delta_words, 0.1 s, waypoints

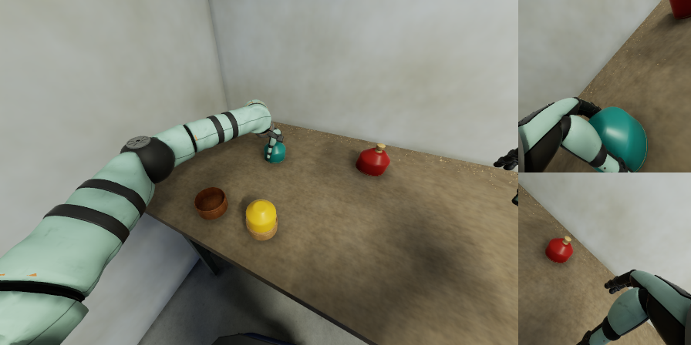R 423 235 203, -1 100 0, 56 0 83, 81, tips 13 -10 103, 18 89 104, 3 89 105. L 40 402 534, 0 100 0, -49 0 -87, 81, tips 13 8 104, 18 -88 104, 3 -84 105. Base. Head 12 32. Camera 436, -3 70 72, 100 5 0

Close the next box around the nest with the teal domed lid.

R right 0 ccw 1t500500500 L right 0 tipaway 0 close 16t500478503i500512503m500514500 B500500500 E503503
